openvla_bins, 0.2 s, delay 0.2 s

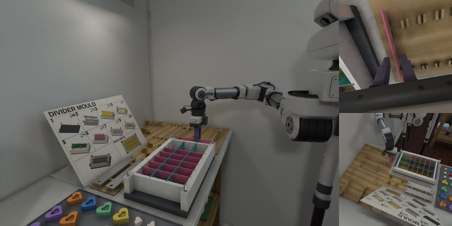R 139 126 913, 2 97 24, 42 -22 88, 23. Base. Camera 397, -3 -97 -24

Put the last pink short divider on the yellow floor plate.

129 134 129 128 128 128 43 128 128 128
